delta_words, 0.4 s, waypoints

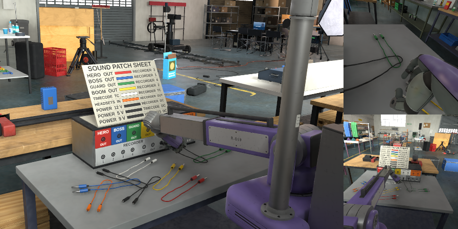R 39 678 1716, -2 89 46, 100 6 -7, 9, tips 17 28 104, 18 68 105, 6 36 87, -9 31 78, -18 32 70. Base. Camera 751, 1 28 96, 100 -4 0

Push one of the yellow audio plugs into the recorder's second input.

R left 6 down 17 near 40 tipnear 1 cw 12 tipright 3 close 1t500500500i500500500m500500500r500500499l500500501 B500500500
